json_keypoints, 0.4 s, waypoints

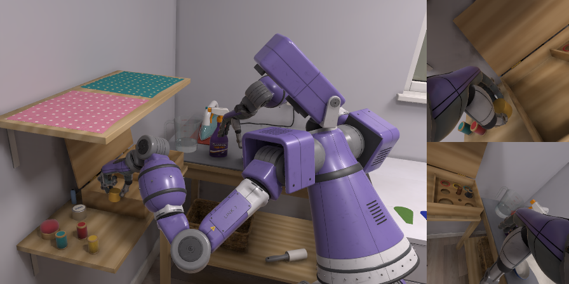R 413 76 183, 0 0 -100, 100 0 0, 96, tips 15 -12 123, 21 106 124, 4 106 125, -13 107 122. L 414 514 102, 14 10 -98, -80 -57 -17, 28, tips 15 -25 124, 23 -67 125, 6 -68 125, -10 -42 56. Base. Camera -486 836 676, 73 -56 -40, -58 -81 6
{"right": {"points": [412.8, 75.5, 303.3, 354.9, 75.5, 183.2, 470.9, 75.5, 183.3], "thumb": [14.9, -11.9, 123.1], "index": [21.1, 105.6, 124.2], "middle": [3.9, 106.2, 125.3], "ring": [-12.6, 106.7, 121.6]}, "left": {"points": [397.2, 501.6, 220.6, 395.1, 500.1, 98.3, 433.2, 527.4, 106.6], "thumb": [14.8, -24.5, 124.1], "index": [23.5, -66.8, 125.3], "middle": [6.0, -67.5, 125.1], "ring": [-9.8, -42.1, 56.4]}, "base": [0.0, 0.0, 0.000]}

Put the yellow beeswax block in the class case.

{"right": {"points": [413.3, 75.5, 303.1, 355.3, 75.6, 183.1, 471.3, 75.5, 183.1]}, "left": {"points": [452.0, 448.3, 223.1, 458.8, 453.3, 102.3, 485.2, 472.0, 109.1], "thumb": [15.7, -34.2, 121.6], "index": [22.7, -61.8, 124.2], "middle": [5.9, -62.4, 123.4], "ring": [-9.8, -42.3, 56.0]}, "base": [0.2, -0.1, 0.000]}
